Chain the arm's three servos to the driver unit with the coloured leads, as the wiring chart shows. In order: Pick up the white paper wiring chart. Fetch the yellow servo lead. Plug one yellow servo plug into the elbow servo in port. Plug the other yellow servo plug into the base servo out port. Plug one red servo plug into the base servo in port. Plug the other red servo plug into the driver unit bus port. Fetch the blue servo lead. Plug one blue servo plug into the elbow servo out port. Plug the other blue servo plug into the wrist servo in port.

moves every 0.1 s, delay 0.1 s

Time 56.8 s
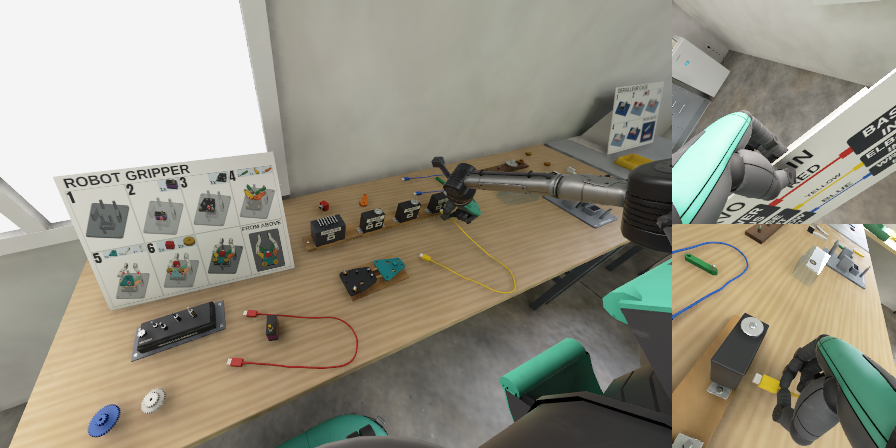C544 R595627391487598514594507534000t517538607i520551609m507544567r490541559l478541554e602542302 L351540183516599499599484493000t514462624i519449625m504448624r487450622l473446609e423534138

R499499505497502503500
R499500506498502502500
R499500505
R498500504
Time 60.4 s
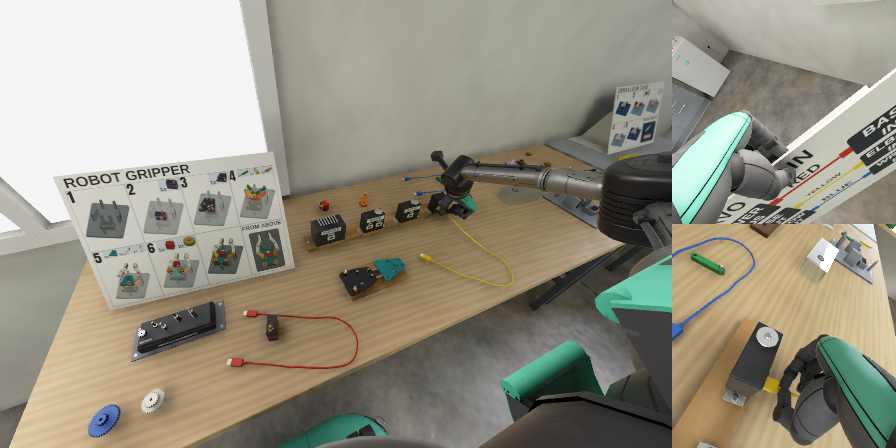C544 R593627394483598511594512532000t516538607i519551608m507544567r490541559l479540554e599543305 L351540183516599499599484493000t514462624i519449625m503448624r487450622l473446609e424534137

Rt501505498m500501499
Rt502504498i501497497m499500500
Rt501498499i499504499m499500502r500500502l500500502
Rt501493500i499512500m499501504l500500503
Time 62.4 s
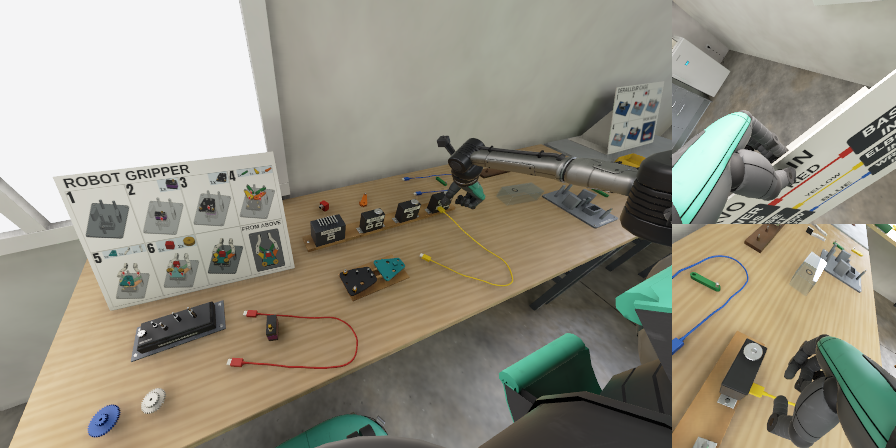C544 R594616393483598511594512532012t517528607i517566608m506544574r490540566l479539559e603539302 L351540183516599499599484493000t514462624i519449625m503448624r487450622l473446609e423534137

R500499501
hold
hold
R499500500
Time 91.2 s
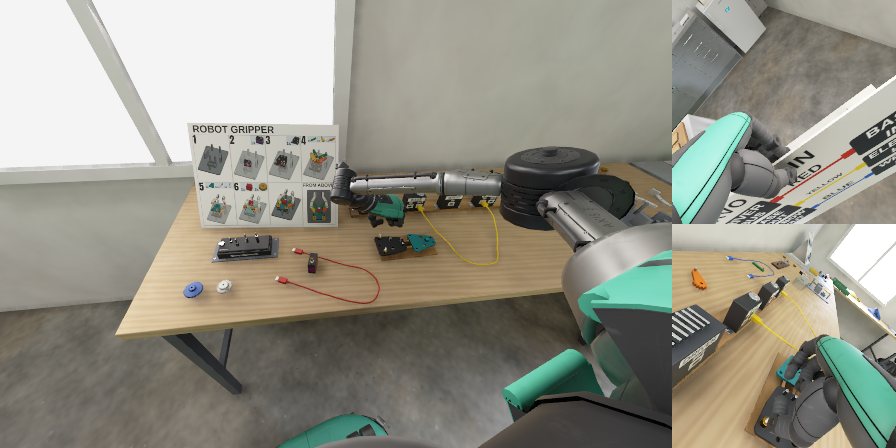C544 R541617371520597514595477523011t517528606i517565607m507543574r490540566l479539559e575548317 L351540183516599499598484493000t515462625i521449626m503448625r487449622l473446609e424534137

hold
hold
R491501499499495501500t500499500i500501500
R482501495497490502500 Li499514494r500501500
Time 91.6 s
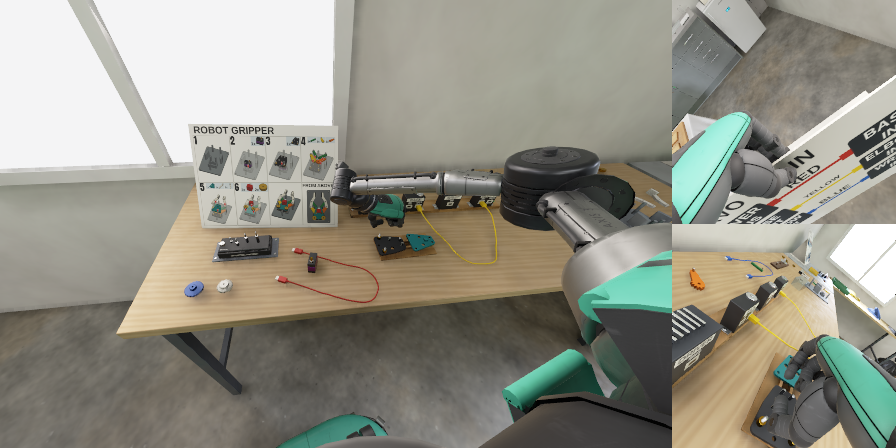C544 R540616371520597514595477523011t517528606i517565607m507543574r490540566l479539559e575548317 L351540183516599499599484493000t515461625i521448626m503448625r487449621l473446609e424534137

R474500492496485502500
R470500492496483503500
R469501492496482503500 Li498512495r501503499
R469501492496482503500e495496502
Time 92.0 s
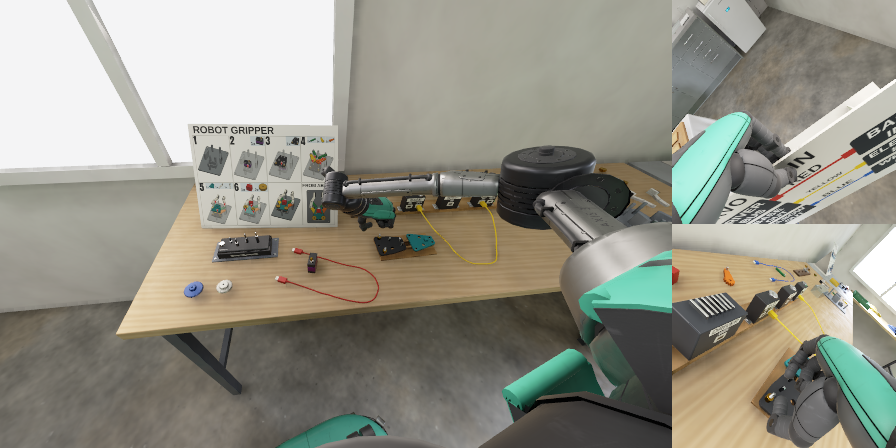C544 R529617369514598512588482544012t517528606i517566608m507543574r490540566l479539559e573548318 L351540183516599499599484493000t515462625i522449626m503448625r487448622l473446609e423534138

R469501492496482503500e495495502
R468501492496482504500e494497502 Li499514494r500502499
R469501492496482504500e494498502
R469501492497482504500
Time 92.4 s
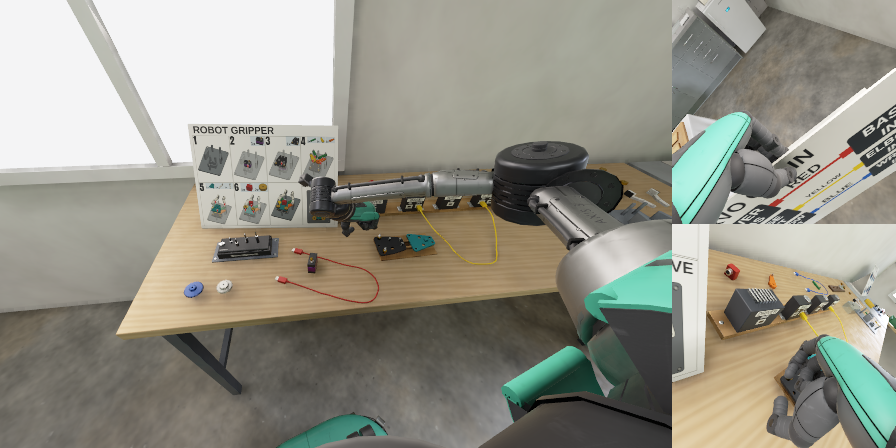C544 R515617365507599509574489566012t517528606i517566608m507543574r490540566l479539559e570546319 L351540183516599499599484493000t514461625i519448626m503448625r487450622l473446609e423534138

R469501492498481504500 Lt501481492i501516493
R468501491498481504500
R469501491498482504500
R469501491498482504500
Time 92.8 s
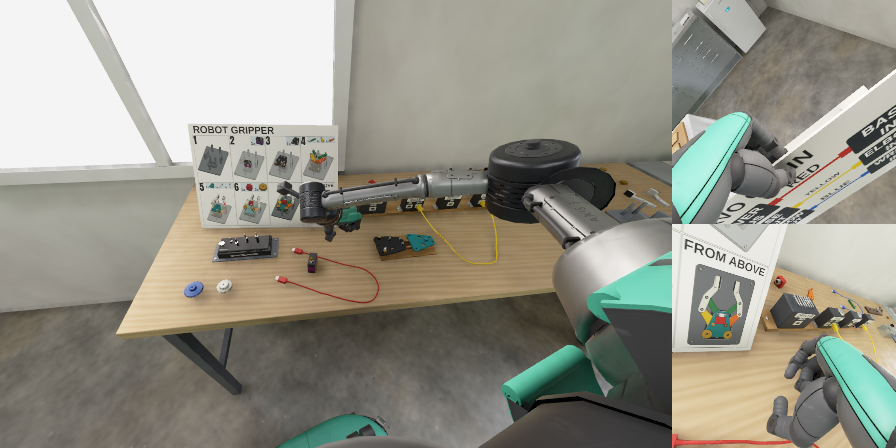C544 R502618361500600507554494584012t517528606i517566608m507543574r490540566l479539559e568546319 L351540183516599499599484493000t514462624i518449626m503448624r487449621l473446609e423534137

R469501492498482505500e495499501
R469502492499482505500e495499501
R472509493499484504500e493502501
R477518494499486503500e493508500
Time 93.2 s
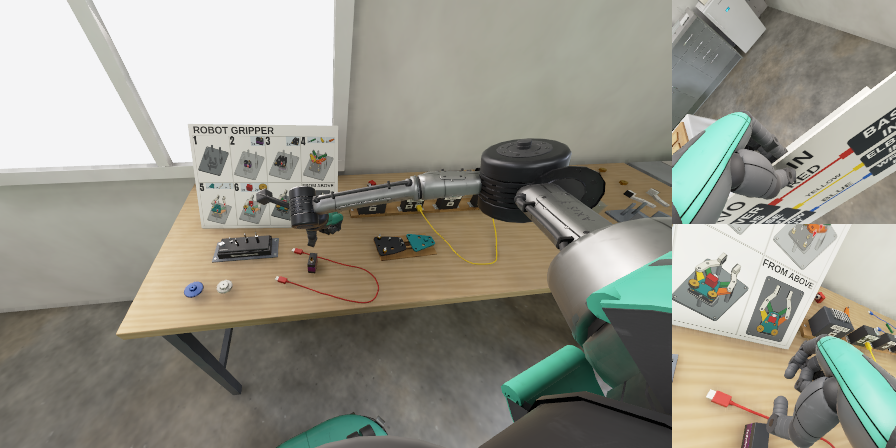C544 R489619358493600504532498595012t517528606i517566608m507543574r490540566l479539559e565547320 L351540183516599499599484493000t514462624i518449625m503449624r487449622l473446609e423534138

R487524497499492502500e492509500
R496524499
R501516499
R501505500
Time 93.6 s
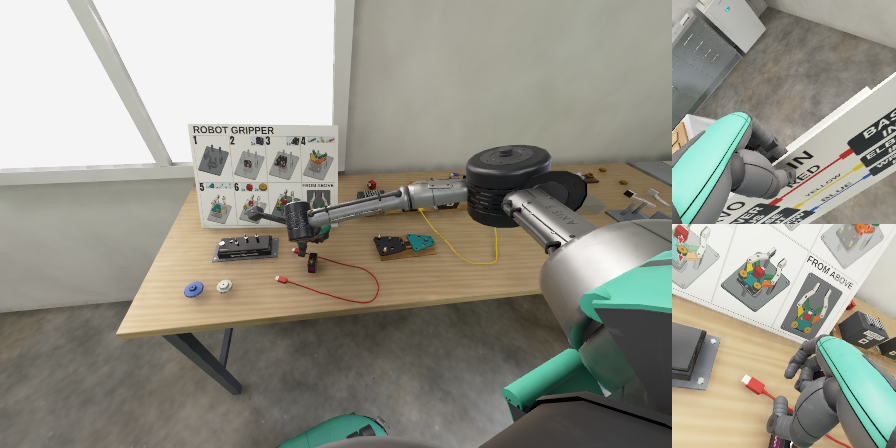C544 R484628356491600502522500598012t517528606i517566608m507543574r490540566l479539559e562550319 L351540183516599499599484493000t514462624i518449625m503449624r487449621l473446609e424534137

hold
hold
hold
R501501501
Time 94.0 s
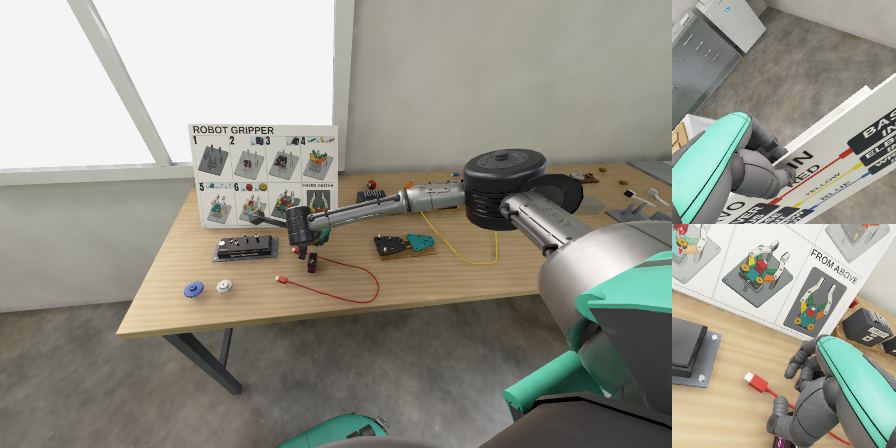C544 R484628356491600502522500597012t517528606i517566608m507543574r490540566l479539559e562550320 L351540183516599499599484493000t514462624i518449625m503449624r487449621l473446609e423534138

R500505501500501501500
R498510501500502501500
R497514501501503500500
R498515502
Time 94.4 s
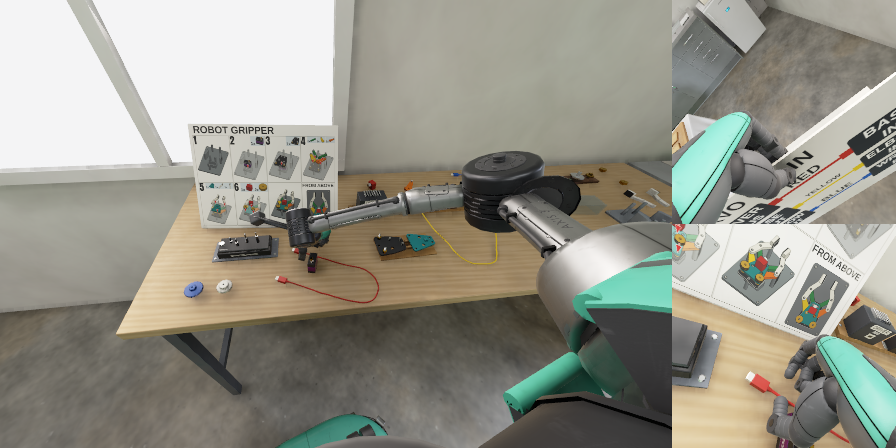C544 R483631357490599502524500597012t517528606i517566608m507543574r490540566l479539559e561553319 L351540183516599499599484493000t514462624i518449625m503449624r487449621l473446609e423534138

R499513501500501500500
R500509500
R500504500
R500504500
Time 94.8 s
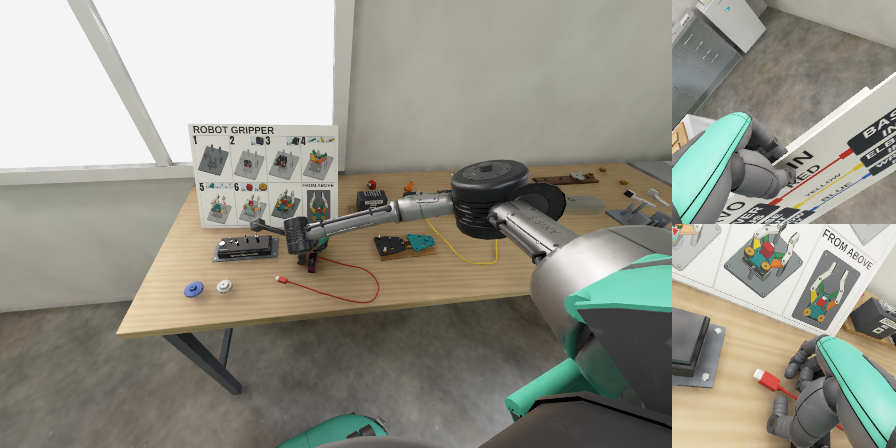C544 R483635357490599503526500597012t517528606i518566607m507543574r490540566l479539559e559555319 L351540183516599499599484493000t514462624i518449625m503449624r487449621l473446609e423534138

R500503500500500500500
hold
R501502500t500499501
Ri499501501
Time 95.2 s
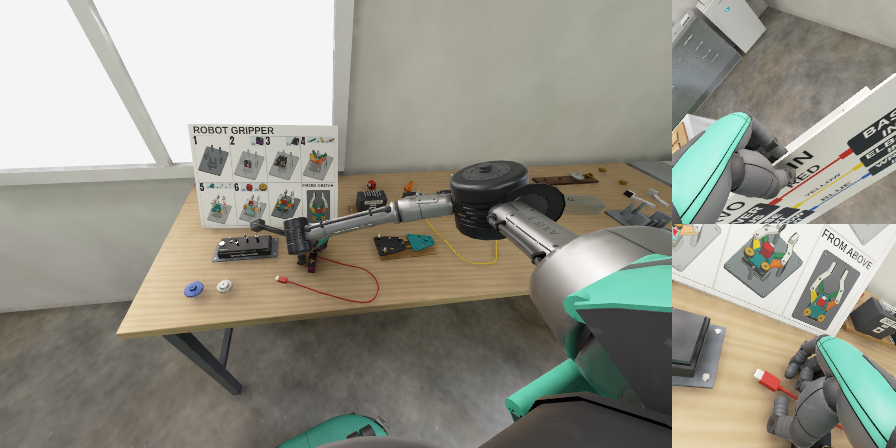C544 R483635357490599503526500597012t517528606i518566607m507543574r490540566l479539559e559555319 L351540183516599499599484493000t514462624i518449625m503449624r487449621l473446609e423534138

hold
Ri499501502
Rt500502501i500498501
Rt500504501i500496501
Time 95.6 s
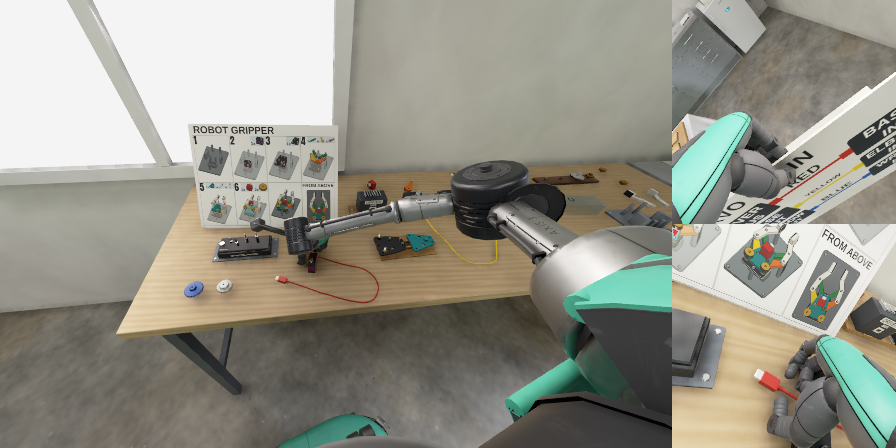C544 R483635357490599503526500597012t517527606i517566607m507543574r490540566l479539559e559555319 L351540183516599499599484493000t514462624i518449625m503449624r487449621l473446609e423534138

Ri500495500
R500502500t501504500i501495500
Ri501495500
R501501500i500495500
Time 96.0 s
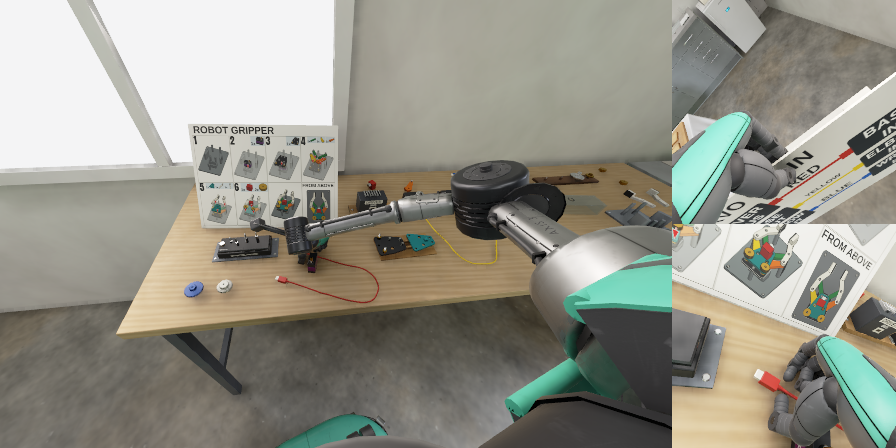C544 R483635357490599503526500597006t517531606i518561608m507543574r490540566l479539559e559555319 L351540183516599499599484493000t514462624i518449625m503449624r487449621l473446609e423534138

Rt500502500i500495500
Rt499503500i500496500
R501502500t500504500i501496500
Ri501496500
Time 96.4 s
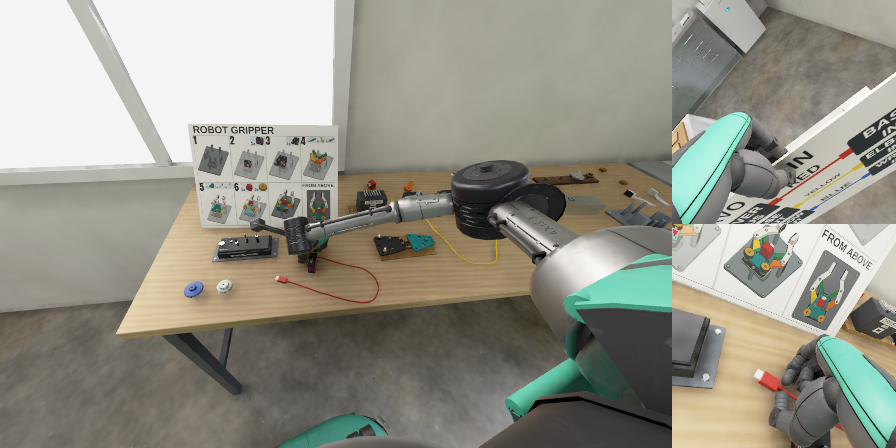C544 R483635357490599503526500597000t517534606i519555607m507543574r490540566l479539559e559555319 L351540183516599499599484493000t514462624i518449625m503449624r487449621l473446609e423534138

Rt500503500i500496500
R500501500t500503500i500496500
Ri500496500
Rt500504500
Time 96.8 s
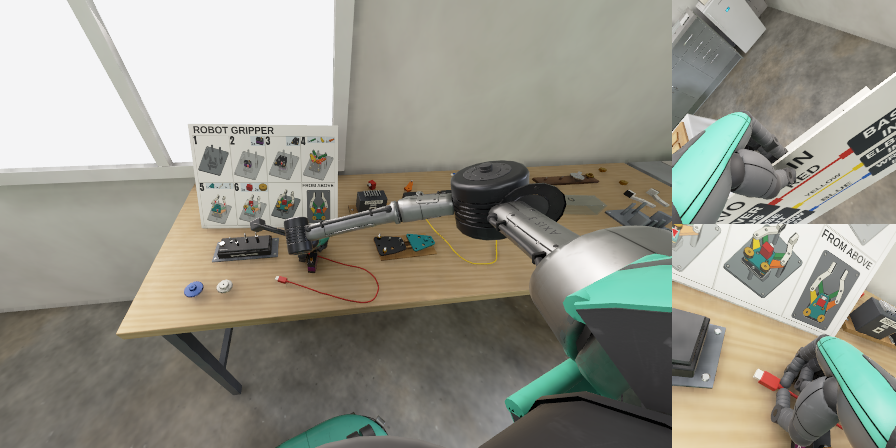C544 R483635357490599503526500597000t517537606i519552608m507543574r490540566l479539559e559555319 L351540183516599499599484493000t514462624i518449625m503449624r487449621l473446609e423534138

Ri501496499
Rt500501499i500499499
Rt501504498i501496498m500500498r500500499l500501499
Rt501506497i501494496m500500497r500500497l501500497
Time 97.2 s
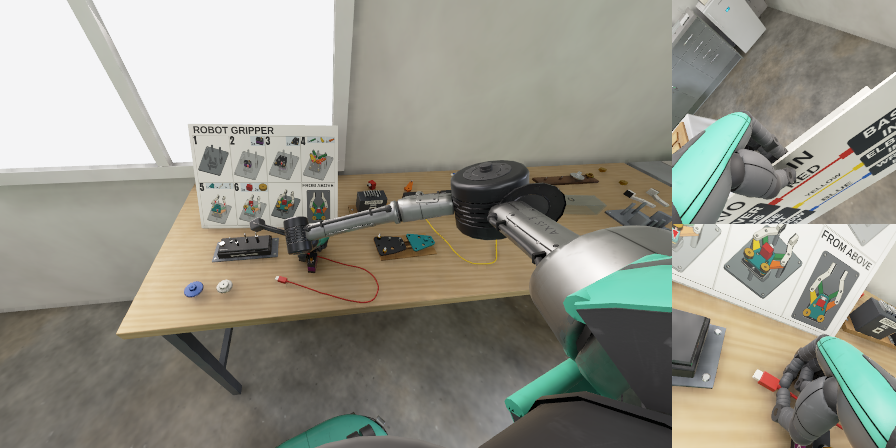C544 R483635357490599503526500597000t517537606i519551608m507543574r490540566l479539559e559555319 L351540183516599499599484493000t514462624i518449625m503449624r487449621l473446609e423534138

Rt501507497i501493496m500500497
Rm500500497r500500497l501500497
Rm500500497r500500497l500500497
Rm500500497r500500497
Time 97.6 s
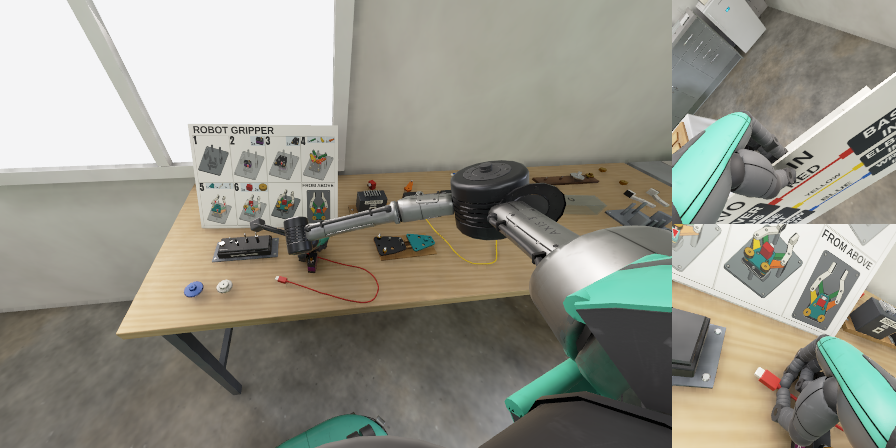C544 R483635357490599503526500597000t518537606i519550607m507544571r490540563l479539556e559555319 L351540183516599499599484493000t514462624i518449625m503449624r487449621l473446609e423534138

Rm500500497r500500497l500500498
R501498500m500500497r500500497l500501498
R504486498500502500500m500500497
R508472495500505499500m500500497r500501498l500501498
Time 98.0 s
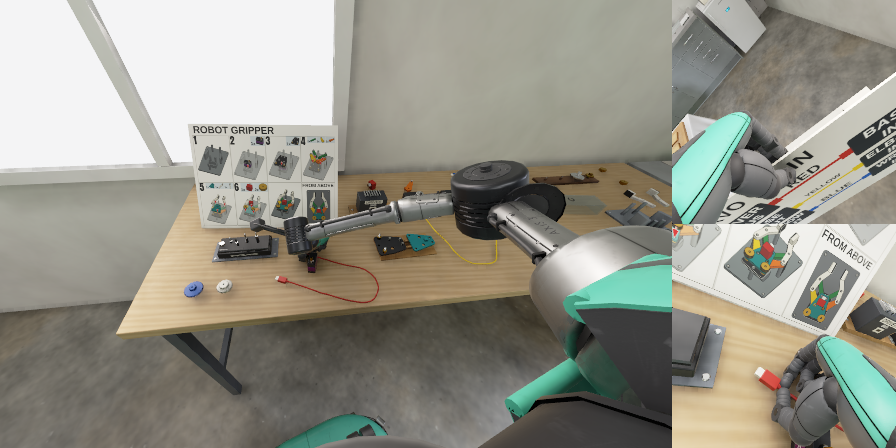C544 R483635357490599503526500597000t518537606i519550607m507544567r490540559l479540553e560554319 L351540183516599499599484493000t514462624i518449625m503449624r487449621l473446609e423534138

R512460493501507499500m500500497l500501499
R516454492501508499500m500501498r500501499l500501499e514479502
R522453494500509499500m500501498r499501499l500501499
R529456496500510498500l500501499
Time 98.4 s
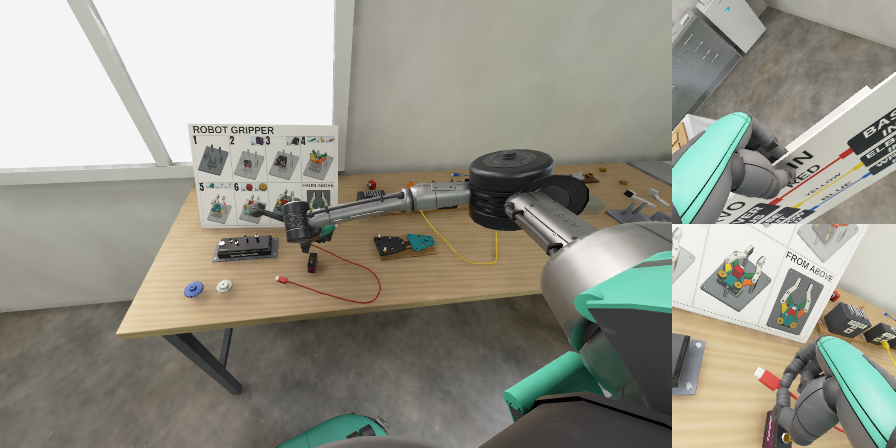C544 R488618354491599505536498593000t518537606i519550607m507544564r490541557l478541551e567546319 L351540183516599499599484493000t514462624i518449625m503449624r487449621l473446609e423534138

R536462498500511498500r500501499
R541467499500511498500r500501499
R544470499500511498500r500502499e531485490
R546472499501511498500e531485488
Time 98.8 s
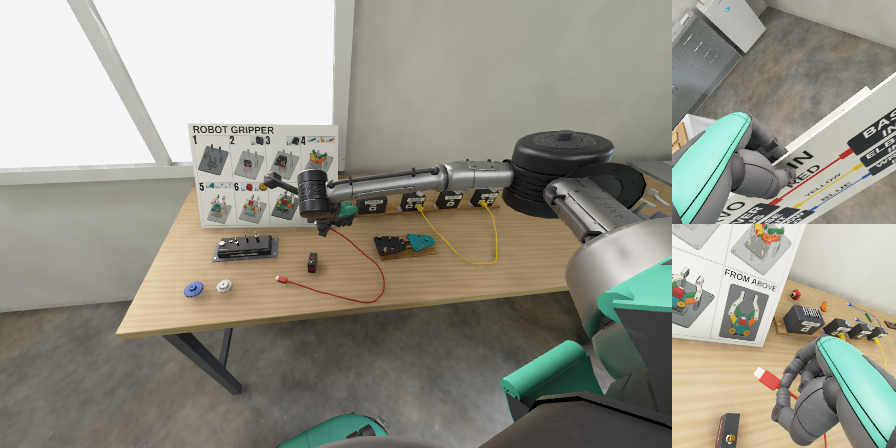C544 R504603353494600507549497587000t518537606i519550607m507545563r490542556l478542551e579541316 L351540183516599499598484493000t514462624i518449625m503449624r487449621l473446609e423534137

R548476499501511498500
R550482499500511498500
R551486499501510499500
R552491499501509499500
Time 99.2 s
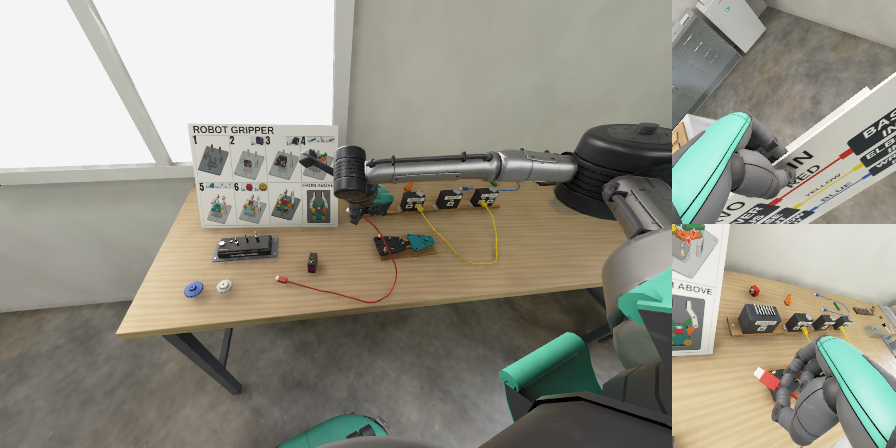C544 R523594353497600509562495578000t518537606i519550607m507545563r490543556l478542551e594537309 L351540183516599499598484493000t514462624i518449625m503449624r487449621l473446609e424534138

R553495499501508499500
R553498499501508499500
R553499499501508499500
R552499499501508499500
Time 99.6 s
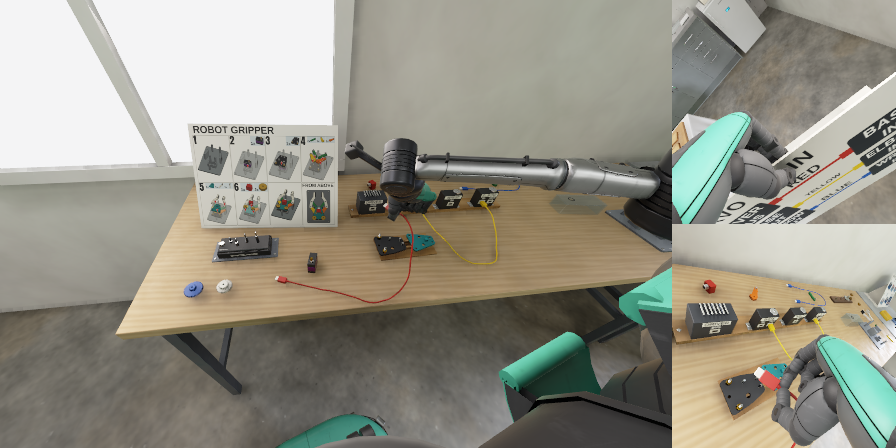C544 R545592353499599511571493571000t517537606i519550607m507545563r490543556l478542551e608538296 L351540183516599499598484493000t514462624i518449625m503449624r487449621l473446609e423534138

R552499500501508499500
R553500501501508499500
R553501502501508499500
R553502503501509499500
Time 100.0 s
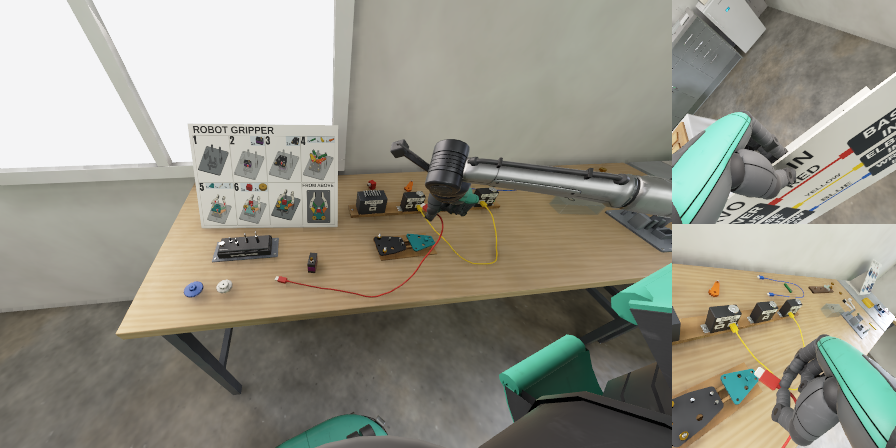C544 R567592353501599512578491562000t517537606i519550607m507545563r490543556l478542551e618537282 L351540183516599499598484493000t514462624i518449625m503449624r487449621l473446609e423534138

R552503504502510499500
R552504506502511499500e510501477
R551506509502512499500e506503483 Lt501480493r500501500e499501500
R546509512502513499500
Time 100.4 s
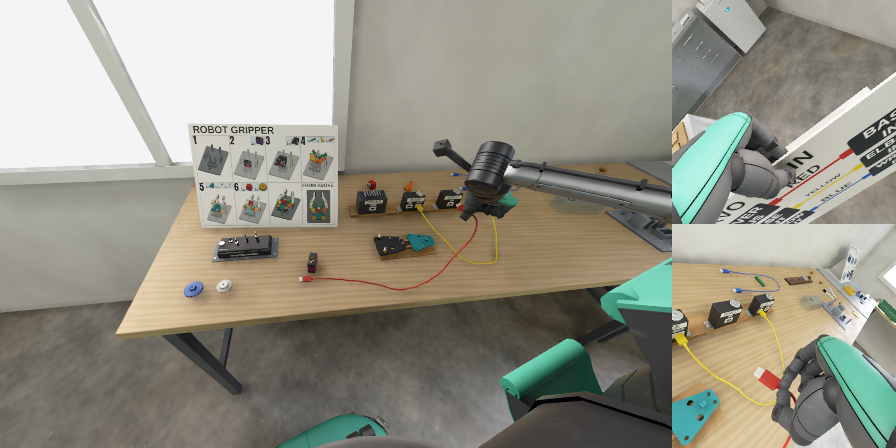C544 R589593355504599514586489550000t517537606i519550607m507545563r490543556l478542551e622537272 L351540183516599499599484493000t514462624i518449625m503449624r487449621l473446609e423534138

R523512518504515499500
R498519522504517499500
R474519526504516499500
R462519526503514499500
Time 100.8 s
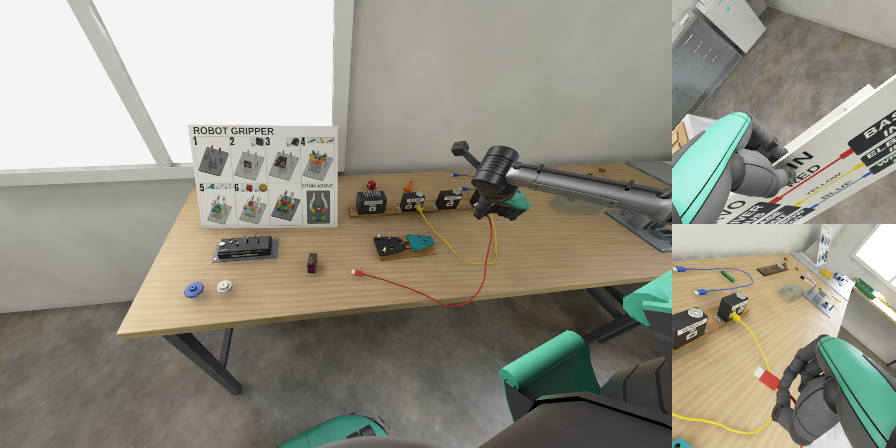C544 R596599362507598517594488532000t517537606i519550607m507545563r490543556l478542551e619538279 L351540183516599499599484493000t513462625i518449625m503448625r487449622l473446609e423535138

R458523522503513499500
R461529518504512500500
R467537513503511500500
R473540509503509500500
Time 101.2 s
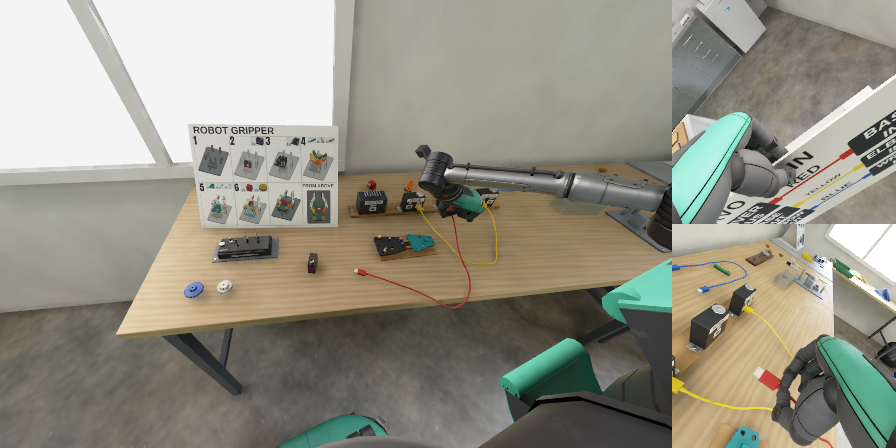C544 R579610372512597520598486511000t517537606i519550607m507545563r490543556l478542551e602542302 L351540183516599499599484493000t513462625i518449625m503448625r487449622l473446609e423535138

R479536505502507500500
R486526503502505501500
R492514502
hold
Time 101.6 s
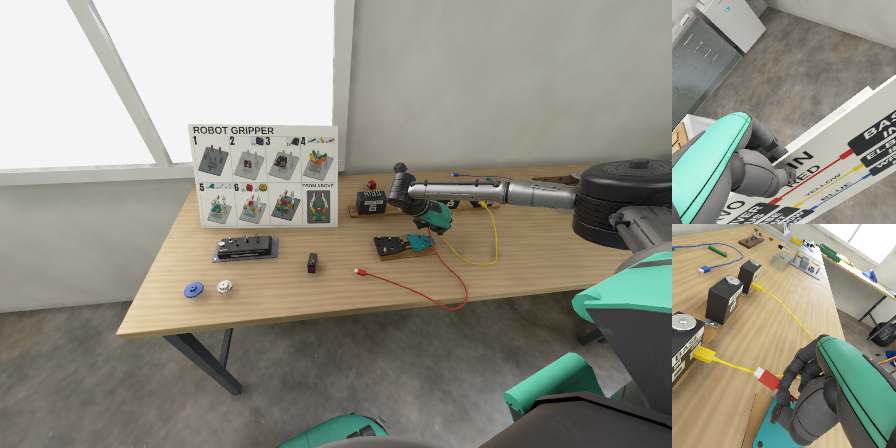C544 R571624374513597522599486501000t517537606i519550607m507545563r490543556l478542551e593547308 L351540183516599499599484493000t513462625i518449625m503448625r487449622l473446609e423535137

R500500500500500500500
hold
hold
R499500504499497501500
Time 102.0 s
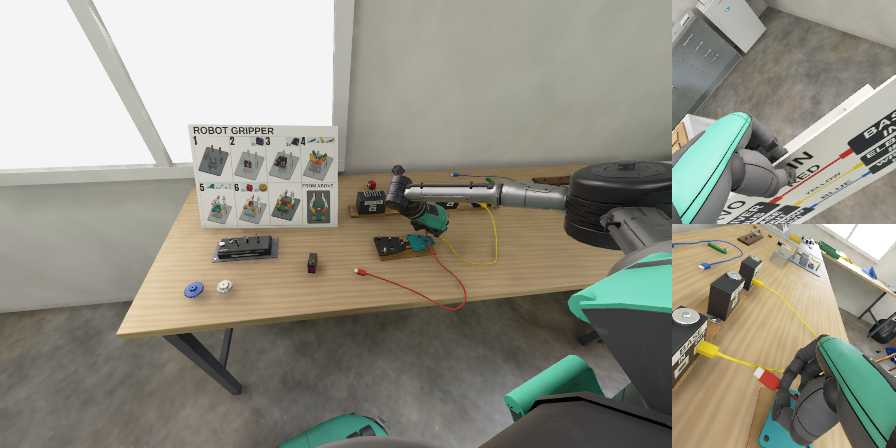C544 R571624374513597522599486501000t517537606i519550607m507545563r490543556l478542551e593547309 L351540183516599499599484493000t513462625i518449625m503448625r487449622l473446609e423535138

R498501508497494501500
R498501511496491502500e498496503
R497502513496490502500
R497501514496490502500
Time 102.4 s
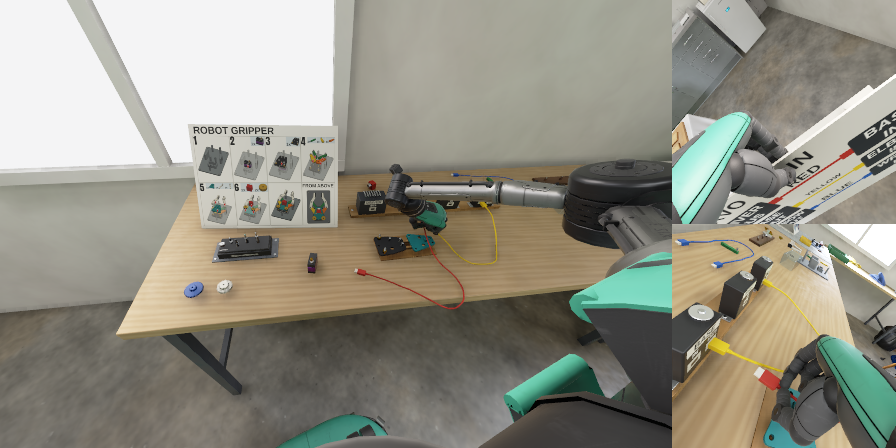C544 R570624378510598519599488511000t517537606i519550607m507545563r490543556l478542551e592546309 L351540183516599499599484493000t513462625i518449625m503448625r487449622l473446609e423535138

R496502514496490502500
R496503517497492502500
R496505520498494502500
R497505519
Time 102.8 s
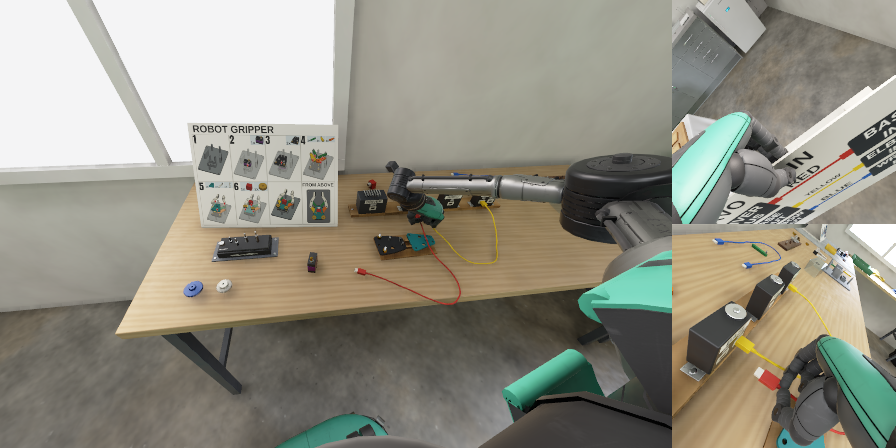C544 R568626384505599514597492523000t517537606i519550607m507545563r490543556l478542551e589546311 L351540183516599499599484493000t513462625i518449625m503448625r487449622l473446609e423535138

R498504514
R499502508
hold
hold
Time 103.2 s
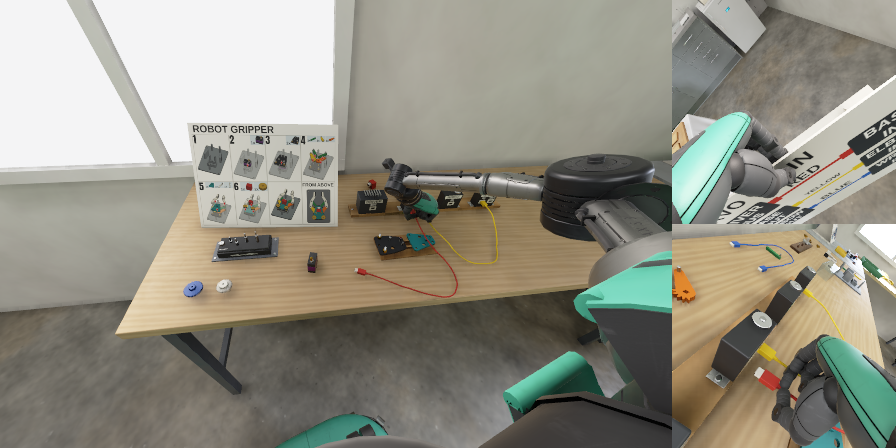C544 R567627389504599514597492525000t517537606i519550607m507545563r490543556l478542551e586548312 L351540183516599499598484493000t513462625i518449625m503448625r487449622l473446609e423535138

hold
hold
hold
hold
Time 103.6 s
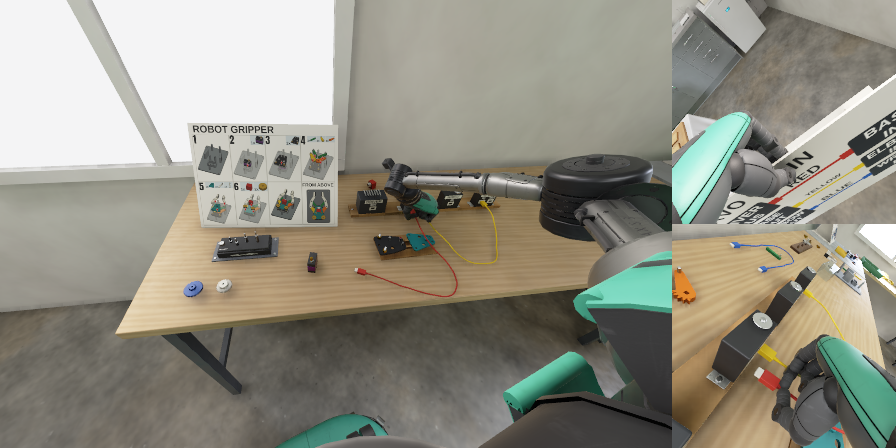C544 R567627389504599514597492525000t517537606i519550607m507545563r490543556l478542551e586548312 L351540183516599499599484493000t513462625i518449625m503448625r487449622l473446609e423535138

R500500502
R500500503
R500500505
R500499505501499500500
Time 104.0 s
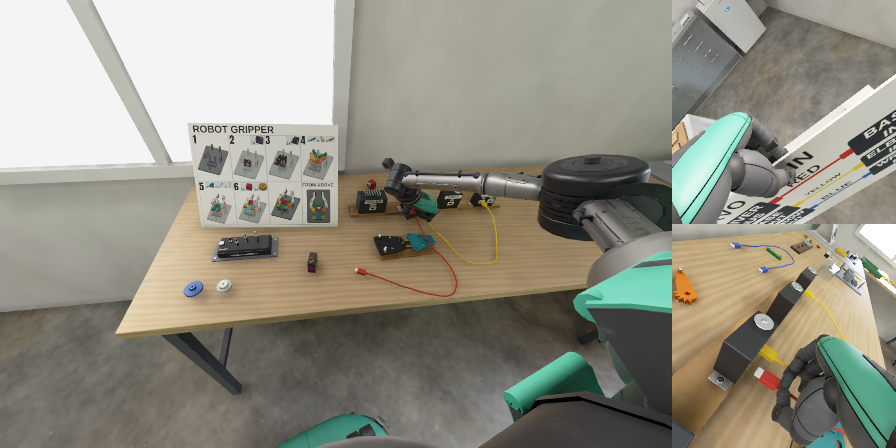C544 R567627390504599514597492525000t517537606i519550607m507545563r490543556l478542551e586548313 L351540183516599499599484493000t513462625i518449625m503448625r487449622l473446609e423535138

R499499506
R499500506
R499500505
R500500504
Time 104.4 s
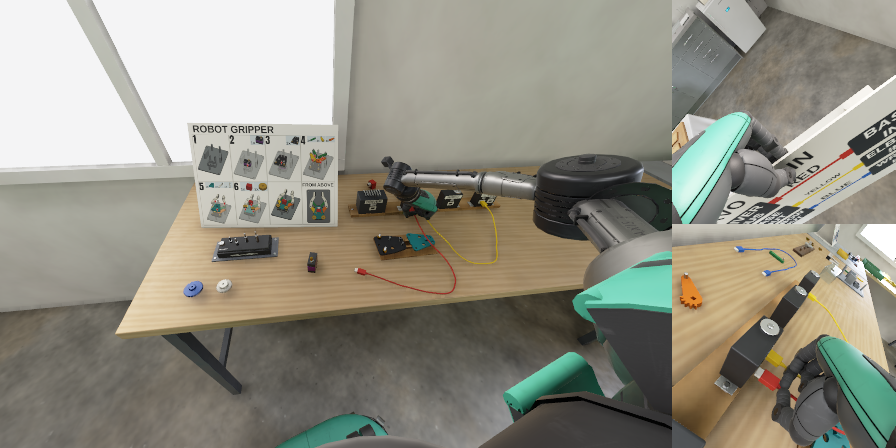C544 R567627392504599515596492526000t517537606i519550607m507545563r490543556l478542551e584548313 L351540183516599499599484493000t513462625i518449625m503448625r487449622l473446609e423535138

Rt501505498i501496498
Rt501506497i501495497
hold
Rt501507496i501494496
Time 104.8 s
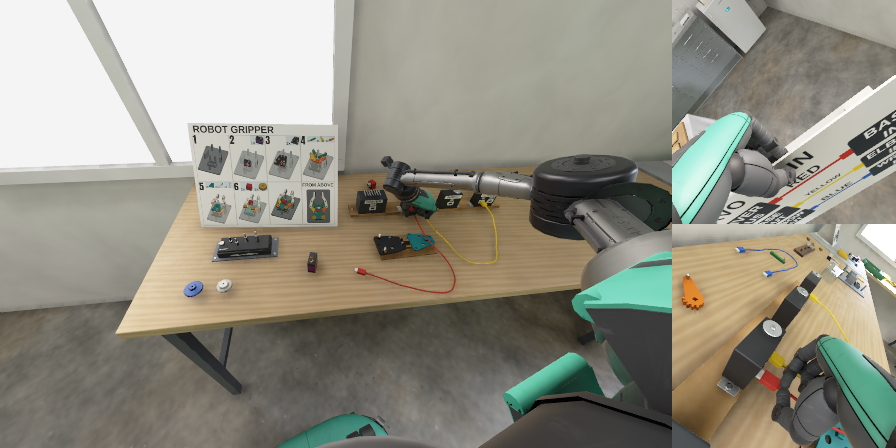C544 R567627393504599515596492526000t517537607i519550608m507545563r490543556l478542551e584548314 L351540183516599499599484493000t513462625i518449625m503448625r487449622l473446609e423535138

R500499502t501509495i502492495m500500501l500500501
R499499504t502515492i503487491r500500501
R499499506t503519488i504484487 Lt501480492i501514494r501503499
R498499506
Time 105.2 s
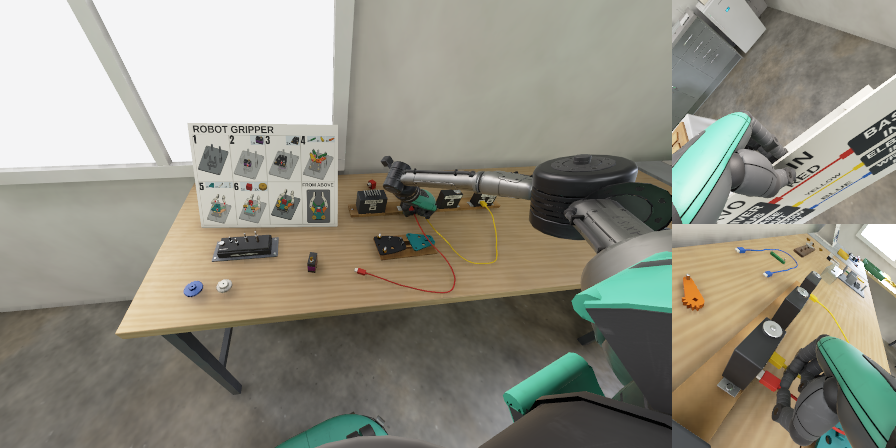C544 R567627393504599515596492526000t517538606i519550607m507545563r490543556l478542551e583549314 L351540183516599499599484493000t513462625i518449625m503448625r487449622l473446609e423535138

R498499506i504483487r500500499
R498500506m500500499l501500499 Li503516493
R498500507
hold
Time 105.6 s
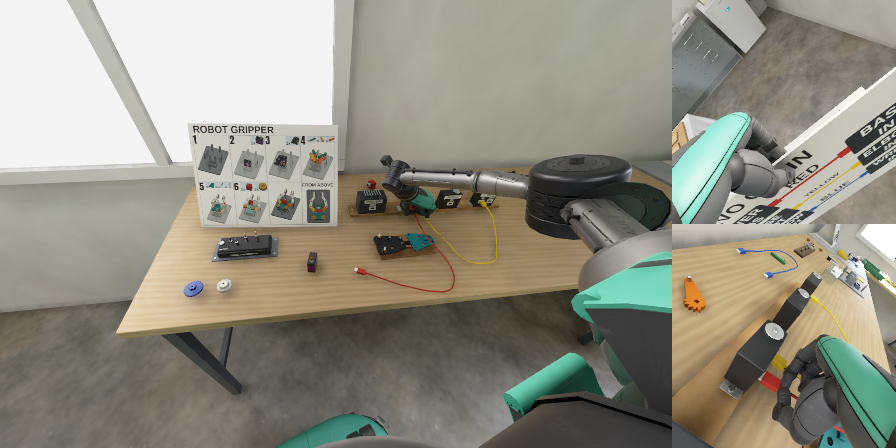C544 R567627394504599515596492526000t517538606i519550607m507545563r490543556l478542551e582549315 L351540183516599499599484493000t513461625i517449625m503448625r487450622l473446609e423535138

R497499507
Rt503519488
R498499506
R498499507
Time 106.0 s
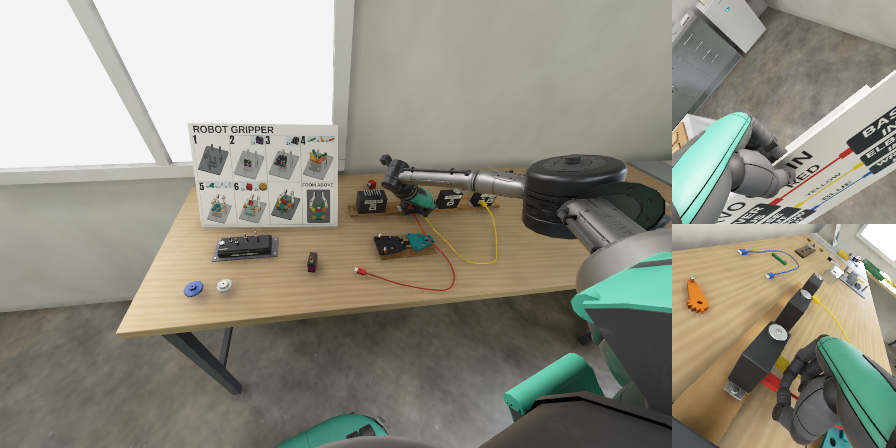C544 R566627395504599515596492525000t517538606i519550607m507545562r490543556l478542551e582549315 L351540183516599499599484493000t513462625i517449625m503448625r487450622l473446609e423535138

hold
hold
hold
R500501500t502515491i503486490
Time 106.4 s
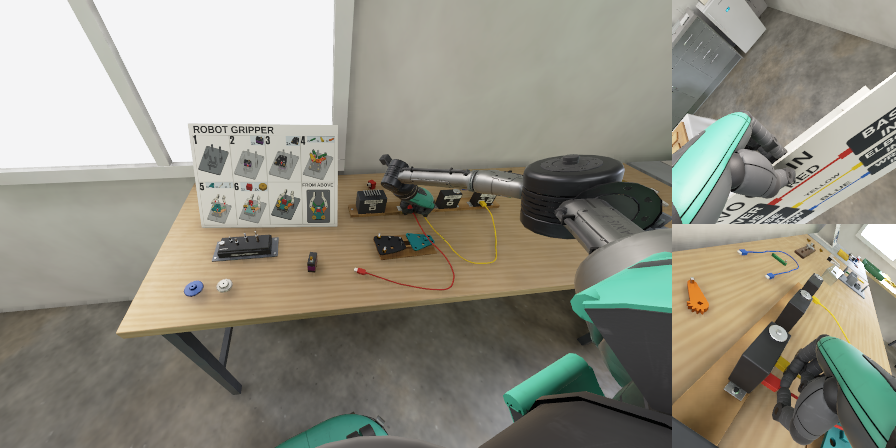C544 R566627395504599515596492525000t517539607i519550608m507545562r490543556l478542551e581549315 L351540183516599499599484493000t513462625i517449625m503448625r487450622l473446609e423535138

R501501498t502513492i503488492
Rt502511494i502490494
Rt502509495i502491495
Ri502492495
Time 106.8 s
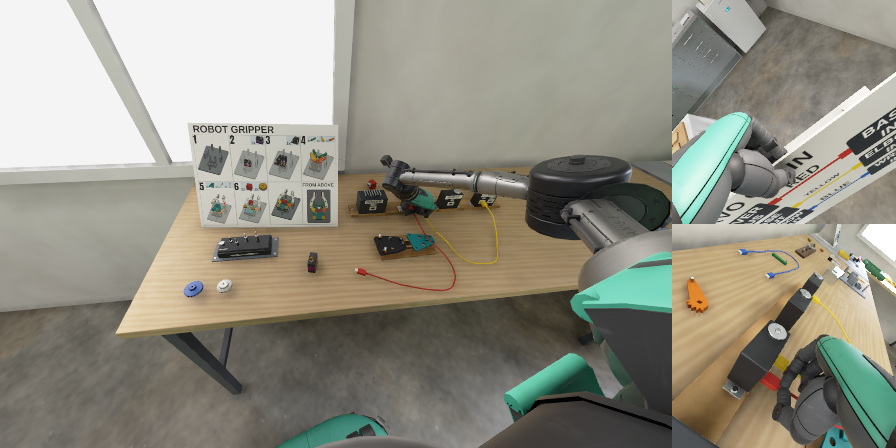C544 R567627394504599515596492526000t517538607i519550608m507545562r490543556l478542551e583549314 L351540183516599499599484493000t513462625i517449625m503448625r487450622l473446609e423535138

Rt501508496i501493495
Rt501507496
R500500500500500497500t501504497i500498497m499500503r500499502l500499501
R499500502501500493500t500498498i497505499m499499506r500499503l501499503
